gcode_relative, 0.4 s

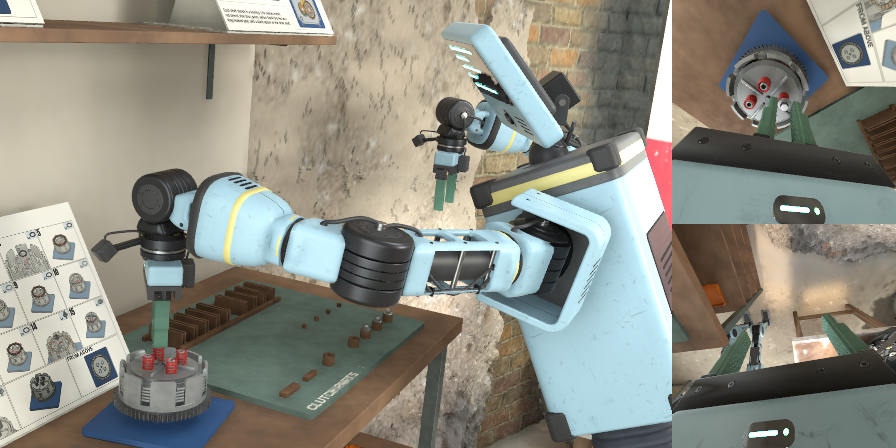R 417 -359 191, 0 0 -100, 11 -99 0, 100. L 503 597 125, 0 0 -100, 67 -75 0, 19. Base. Camera -226 1566 602, 42 -88 -24, -89 -45 9

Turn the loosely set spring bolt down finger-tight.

T2 G91 G1 X-0.1 Y0.3 Z0.4 A0.0 B0.0 C46.3 S19.0
